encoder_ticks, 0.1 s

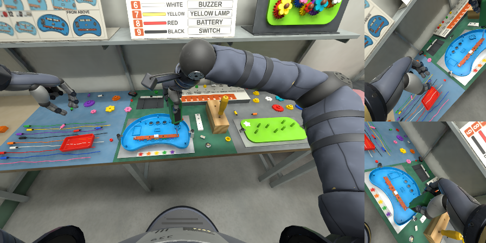R joints 94 22 -76 113 67 -85 59, 472 34 231, 1 -1 -100, 86 51 0, 35, tips 22 22 124, 20 72 126, 4 71 125, -13 70 120, -28 67 109. L joints 72 91 -44 124 93 -79 21, 420 360 268, 0 0 -100, -97 25 0, 19, tips 15 -30 124, 24 -64 126, 7 -63 126, -10 -40 66, -22 -39 60. Torso joints 606. Base. Head 0 49. Camera 128 0 534, 66 0 -75, 0 -100 0
3118,2302,1186,3338,2812,1081,2723,35,22,22,124,20,72,126,4,71,125,-13,70,120,-28,67,109,2870,3078,1548,3459,3108,1153,2289,19,15,-30,124,24,-64,126,7,-63,126,-10,-40,66,-22,-39,60,606,0,0,2048,2048,2603

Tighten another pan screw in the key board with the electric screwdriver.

3116,2305,1188,3339,2815,1087,2710,20,28,64,106,20,46,118,5,58,121,-12,66,119,-27,67,109,2870,3078,1548,3459,3107,1153,2289,19,15,-29,125,24,-64,126,7,-64,126,-10,-40,65,-21,-39,60,606,0,0,2048,2049,2601
